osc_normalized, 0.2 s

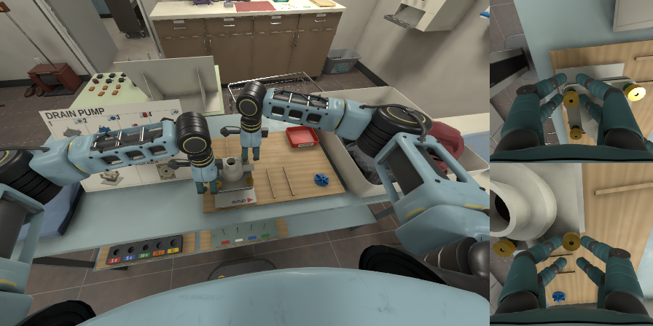R 484 -83 121, 0 0 -100, 99 -12 0, 24, tips 18 -20 132, 19 20 132, -19 15 131, -19 -15 131. L 385 58 121, 0 0 -100, 99 -11 0, 12, tips 19 14 131, 19 -14 131, -19 -21 132, -19 19 132. Base. Head -9 54. Camera 126 -11 582, 57 -9 -82, -15 -99 0

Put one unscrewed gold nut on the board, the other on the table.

[0.016, 0.005, -0.002, 0.000, 0.000, 0.208, 0.88, 0.001, 0.056, -0.020, 0.000, -0.074, -0.031, 0.000, -0.075, -0.032, 0.000, 0.073, -0.032, -0.016, -0.005, -0.002, -0.002, 0.000, 0.202, 0.95, 0.000, -0.022, -0.015, 0.000, 0.044, -0.022, 0.000, 0.073, -0.022, 0.000, -0.041, -0.022, 0.000, 0.000, 0.000, 0.000, 0.000]
